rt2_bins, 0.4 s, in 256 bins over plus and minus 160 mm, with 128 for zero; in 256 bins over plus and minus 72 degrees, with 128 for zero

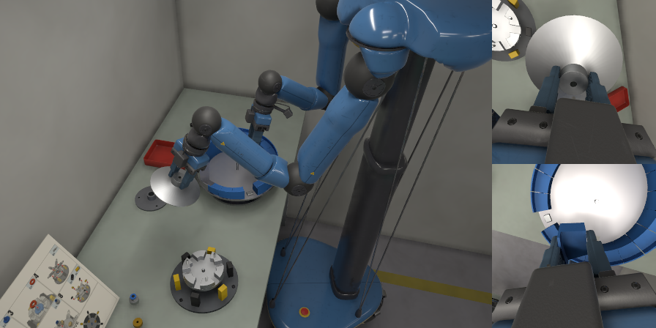R 325 -51 238, 22 13 -97, 16 -98 -10, 35. L 549 198 310, 39 -1 -92, 65 -70 29, 40. Base. Camera 398 1058 1159, -3 -73 -68, -100 3 2

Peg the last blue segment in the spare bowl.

0 127 209 113 125 136 141 184 128 128 128 128 128 128 255 128 128 128
